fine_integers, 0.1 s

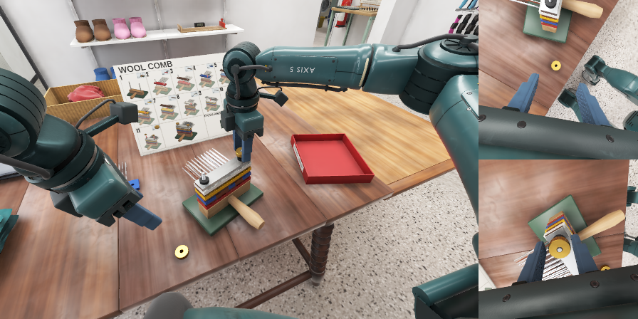R 509 -146 155, 0 0 -100, -99 -14 0, 38. L 355 67 204, 15 -30 -94, -89 -46 0, 57. Base. Camera 111 -24 489, 73 -21 -65, -28 -96 0
50922,-14569,15547,-23745,20549,-36,3833,35482,6708,20394,24980,-15280,4372,5686,0,0,0

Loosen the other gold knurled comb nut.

50826,-14539,15547,-18295,25529,-41,3833,35473,6717,20394,24979,-15280,4375,5686,-14,9,0
